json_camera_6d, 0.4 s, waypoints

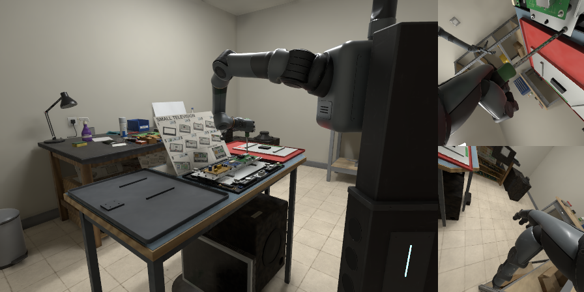R 986 -79 1150, 1 98 22, -20 -21 96, 96, tips 17 -26 116, 31 121 114, 6 122 115, -20 122 111. L 183 -104 1342, 41 -8 91, -91 -17 39, 0, tips 23 -35 94, 25 -43 67, 6 -38 67, -13 -34 58. Base. Camera 370, -1 -98 -22
{"right": {"position": [0.986, -0.079, 1.150], "rotation": [-0.980, 0.054, -0.190, -0.197, -0.212, 0.957], "gripper": 0.096, "thumb": [0.017, -0.026, 0.116], "index": [0.031, 0.121, 0.114], "middle": [0.006, 0.122, 0.115], "ring": [-0.020, 0.122, 0.111]}, "left": {"position": [0.183, -0.104, 1.342], "rotation": [-0.122, 0.982, 0.143, -0.905, -0.169, 0.390], "gripper": 0.000, "thumb": [0.023, -0.035, 0.094], "index": [0.025, -0.043, 0.067], "middle": [0.006, -0.038, 0.067], "ring": [-0.013, -0.034, 0.058]}, "base": [0.000, 0.000, 0.000]}

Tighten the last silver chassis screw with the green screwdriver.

{"right": {"position": [0.985, -0.079, 1.150], "rotation": [-0.980, 0.055, -0.190, -0.197, -0.212, 0.957], "gripper": 0.096, "thumb": [0.016, -0.030, 0.114], "index": [0.030, 0.121, 0.114], "middle": [0.006, 0.122, 0.115], "ring": [-0.020, 0.122, 0.111]}, "left": {"position": [0.187, -0.102, 1.341], "rotation": [-0.120, 0.980, 0.162, -0.875, -0.181, 0.448], "gripper": 0.000, "thumb": [0.023, -0.036, 0.094], "index": [0.025, -0.045, 0.064], "middle": [0.006, -0.040, 0.062], "ring": [-0.013, -0.034, 0.055]}, "base": [0.000, 0.000, 0.001]}
